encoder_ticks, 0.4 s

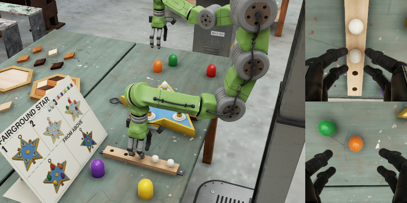R joints 22 17 41 47 132 131 21, 559 -387 176, 0 0 -100, 0 100 0, 82, tips 18 -49 147, 18 49 147, -18 49 147, -18 -49 147. L joints 20 -6 8 101 133 130 22, 392 310 63, 0 -1 -100, 1 100 -1, 28, tips 19 22 146, 18 -22 147, -18 -22 147, -18 23 147. Torso joints 825. Base. Camera 30 1187 941, 28 -77 -57, -94 -34 0
2295,2236,2510,2583,3554,3539,2282,82,18,-49,147,18,49,147,-18,49,147,-18,-49,147,2280,1979,2143,3203,3563,3533,2294,28,19,22,146,18,-22,147,-18,-22,147,-18,23,147,825,0,0,2048

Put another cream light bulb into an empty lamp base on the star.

2295,2236,2514,2581,3550,3545,2279,82,18,-49,147,18,49,147,-18,49,147,-18,-49,147,2278,1983,2123,3187,3601,3472,2339,28,19,22,146,18,-22,147,-18,-23,147,-18,22,147,823,0,0,2048
